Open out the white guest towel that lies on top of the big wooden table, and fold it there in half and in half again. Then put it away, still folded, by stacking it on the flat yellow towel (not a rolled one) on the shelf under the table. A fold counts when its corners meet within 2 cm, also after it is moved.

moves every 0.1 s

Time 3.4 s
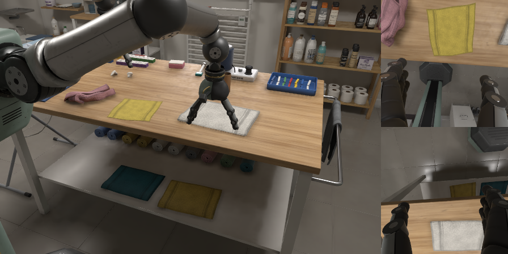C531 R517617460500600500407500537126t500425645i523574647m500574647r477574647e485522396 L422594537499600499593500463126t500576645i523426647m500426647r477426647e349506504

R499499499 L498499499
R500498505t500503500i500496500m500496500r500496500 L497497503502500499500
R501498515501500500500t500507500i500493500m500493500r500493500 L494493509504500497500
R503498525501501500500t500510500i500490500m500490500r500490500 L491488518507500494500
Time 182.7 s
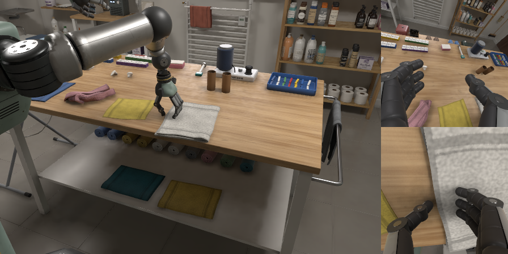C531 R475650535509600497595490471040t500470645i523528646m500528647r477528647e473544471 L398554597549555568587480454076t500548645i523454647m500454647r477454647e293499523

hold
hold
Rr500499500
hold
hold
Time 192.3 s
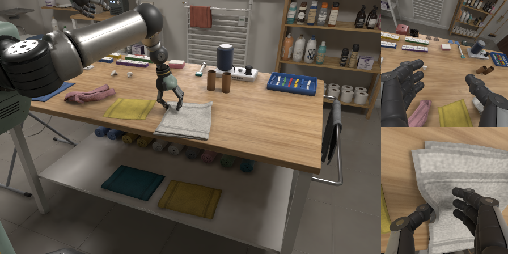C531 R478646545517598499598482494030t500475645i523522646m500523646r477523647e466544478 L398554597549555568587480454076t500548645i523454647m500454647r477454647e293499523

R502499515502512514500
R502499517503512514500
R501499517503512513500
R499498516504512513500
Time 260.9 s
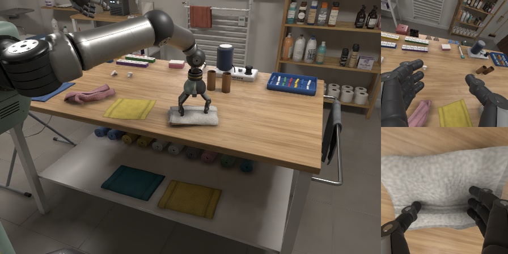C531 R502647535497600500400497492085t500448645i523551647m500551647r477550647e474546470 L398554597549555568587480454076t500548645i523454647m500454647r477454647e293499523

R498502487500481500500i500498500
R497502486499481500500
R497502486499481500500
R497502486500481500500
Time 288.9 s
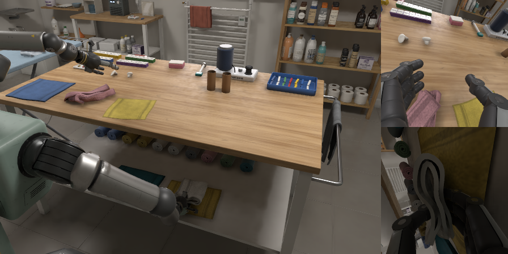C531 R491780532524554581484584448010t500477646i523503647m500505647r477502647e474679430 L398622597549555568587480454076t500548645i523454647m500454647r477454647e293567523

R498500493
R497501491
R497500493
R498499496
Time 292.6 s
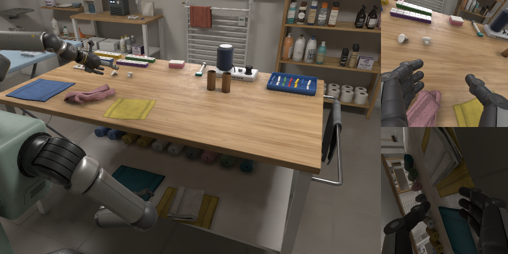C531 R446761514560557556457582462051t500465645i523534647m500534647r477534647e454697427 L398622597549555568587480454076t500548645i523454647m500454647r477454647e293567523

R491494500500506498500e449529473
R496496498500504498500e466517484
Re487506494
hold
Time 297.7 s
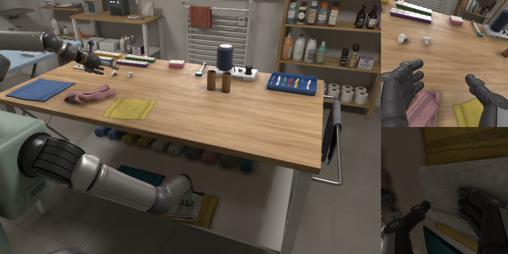C531 R496776539515584553477555419050t500465645i523532646m500532646r477532646e470682434 L398622597549555568587480454076t500548645i523454647m500454647r477454647e293566523

R501500505m500502501
R502500507
R501501506
R500501503
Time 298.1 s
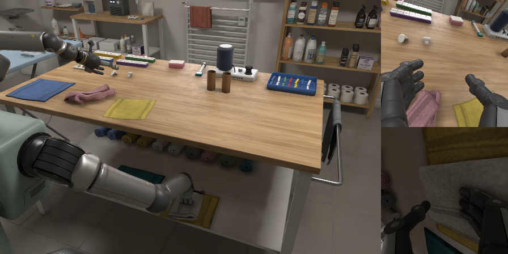C531 R497777541515584552477554419051t500465645i523534646m500534646r477534646e469682437 L398622597549555568587480454076t500548645i523454647m500454647r477454647e293566523

hold
hold
Rm500499500r500500501
R501500505
R502500510i500500501
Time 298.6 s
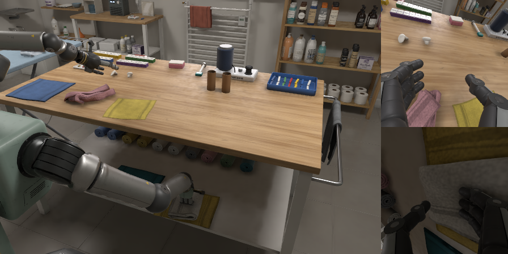C531 R497777542514584552477554419051t500465645i523534646m500534646r477534647e469682438 L398622597549555568587480454076t500548645i523454647m500454647r477454647e293567523

R503500513
R503501514r500499500
R504500514
R504500513m500499501
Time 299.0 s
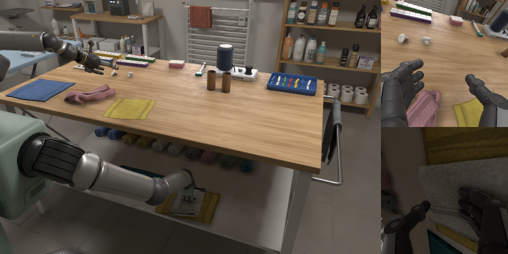C531 R499777547514584552477554419050t500465645i523533647m500533646r477533647e466680446 L398622597549555568587480454076t500548645i523454647m500454647r477454647e293566523

R504500513
R503500514r500501500
R503501513
R503500512
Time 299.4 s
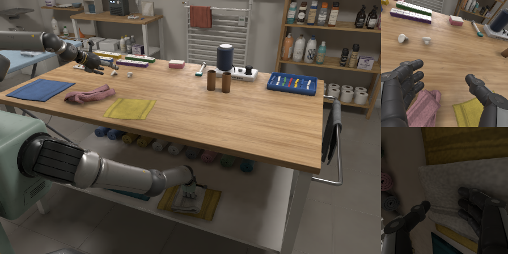C531 R500777552514584552477554419050t500465645i523533647m500533647r477532646e463678455 L398622597549555568587480454076t500548645i523454647m500454647r477454647e293566523

R502499509
hold
R500500501m500500499
hold
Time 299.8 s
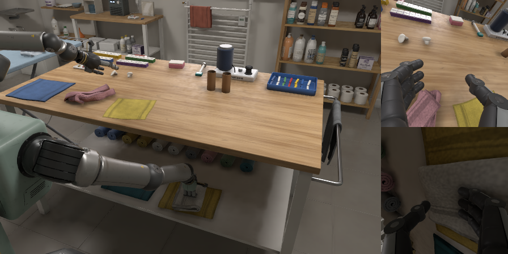C531 R501777554514584552477554419050t500465645i523533647m500532647r477532646e461677459 L398622597549555568587480454076t500548645i523454647m500454647r477454647e293566523

Ri500502500r500502501
R499496500m500501500
R498488499
R497484496
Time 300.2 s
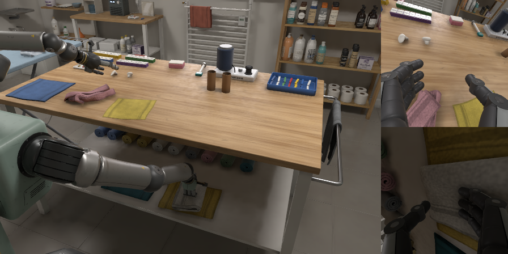C531 R501775555514584552477554419050t500465645i523533647m500533646r477533647e463677456 L398622597549555568587480454076t500548645i523454647m500454647r477454647e293566523

R494484492r500501500
R488486486499499500500i500499500r500500499
R482491478498498501500i500499500r500499499
R478495472497498501500
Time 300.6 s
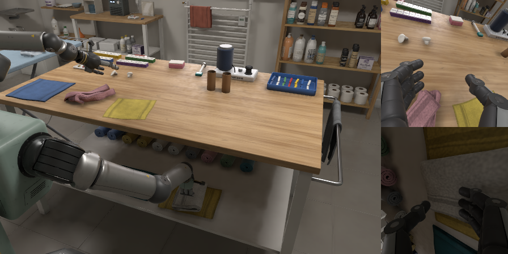C531 R496770548513585551478553418050t500465645i523534647m500533646r477534646e470678443 L398622597549555568587480454076t500548645i523454647m500454647r477454647e293566523

R477496470497498501500
R477497472497497501500
R480499475497498501500
R486504483
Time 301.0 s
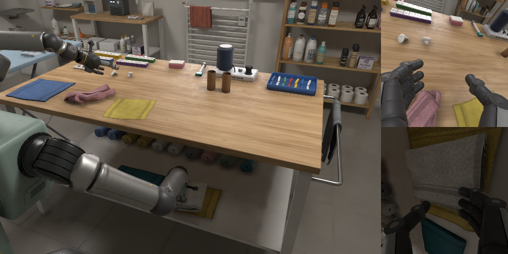C531 R487769536511587547480549415050t500465645i523533647m500533646r477533646e474679430 L398622597549555568587480454076t500548645i523454647m500454647r477454647e293566523

R494509492499499500500
R498509498
R499504500
hold
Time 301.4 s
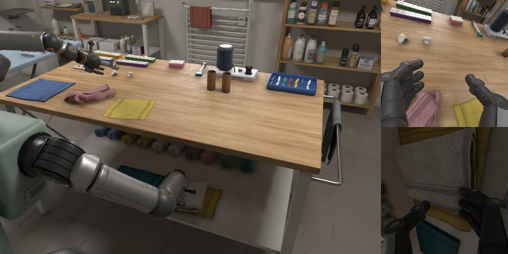C531 R485772534511588547481548414050t500465645i523533647m500533646r477533646e473680430 L398622597549555568587480454076t500548645i523454647m500454647r477454647e293566523

hold
hold
R500500500
R500502499
R499504499
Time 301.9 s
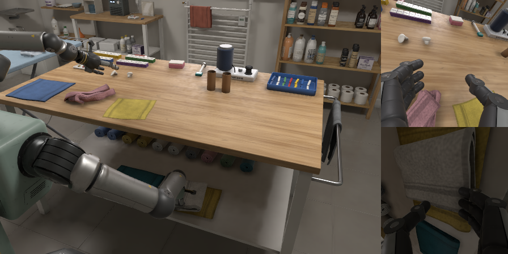C531 R485773534511588547481548414050t500465645i523533647m500533646r477533646e473680430 L398622597549555568587480454076t500548645i523454647m500454647r477454647e293566523

R499505499
R499504500
R499504500
R500503500
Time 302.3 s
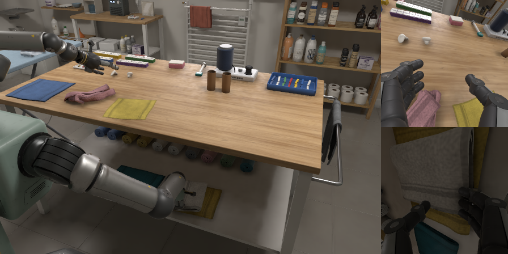C531 R485775534511588547481548414050t500465645i523533647m500533646r477533646e472681430 L398622597549555568587480454076t500548645i523454647m500454647r477454647e293566523

R500503500
R499504500
R499504499
R500499500r500500501
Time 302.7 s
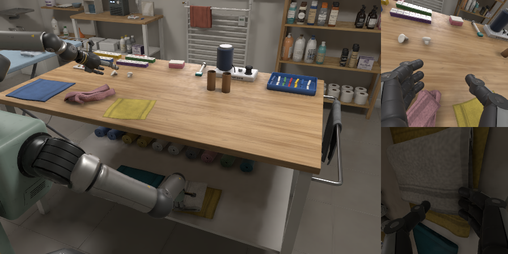C531 R485777534511588546481548414050t500465645i523533646m500533646r477533646e471681431 L398622597549555568587480454076t500548645i523454647m500454647r477454647e293566523

hold
Rr500501501
R499499499m500501501
hold
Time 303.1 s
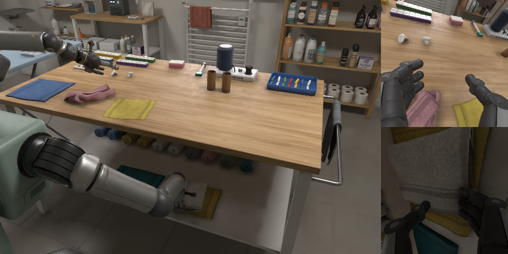C531 R485776534511588546481548414050t500465645i523533646m500533646r477533647e472681431 L398622597549555568587480454076t500548645i523454647m500454647r477454647e293566523

hold
R499491499r500501500
R499482499
R498478499m500501500
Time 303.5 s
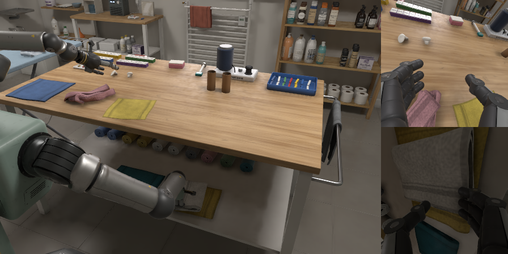C531 R485773534511588546481548414050t500465645i523533647m500533647r477533647e473680429 L398622597549555568587480454076t500548645i523454647m500454647r477454647e293566523

R495479496501501500500
R485485488503504499500
R474491479506508498500
R465494473508510497500
